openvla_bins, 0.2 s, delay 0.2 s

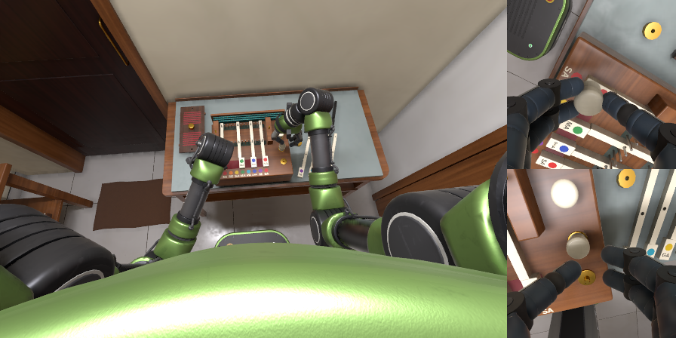R 124 -103 838, 9 36 93, 100 -2 -9, 17, tips 0 -18 145, 12 17 147, -12 17 146. L -130 -23 799, 1 36 93, -49 -81 32, 15, tips 0 16 144, 12 -15 146, -12 -17 146. Base. Camera 918, 0 -36 -93

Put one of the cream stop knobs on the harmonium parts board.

112 131 135 128 127 125 35 128 128 128 128 128 128 128 128 128 115 141 158 128 128 128 0 128 127 127 128 129 128 128 129 128 128 128 128
